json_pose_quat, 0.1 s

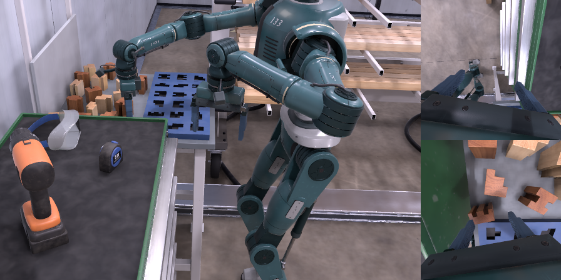R 569 -53 86, 0 0 -100, 16 -99 0, 74. L 300 340 233, 0 0 -100, 94 -34 0, 110. Base. Camera 408 1358 825, -7 -85 -52, -100 6 4
{"right": {"position": [0.569, -0.053, 0.086], "rotation": [0.000, -0.997, -0.080, 0.001], "gripper": 0.074}, "left": {"position": [0.300, 0.340, 0.233], "rotation": [0.001, 0.820, 0.572, 0.000], "gripper": 0.110}, "base": [0.000, 0.000, 0.000]}

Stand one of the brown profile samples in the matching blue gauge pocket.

{"right": {"position": [0.569, -0.037, 0.080], "rotation": [0.000, -0.997, -0.077, -0.002]}, "left": {"position": [0.301, 0.340, 0.233]}}
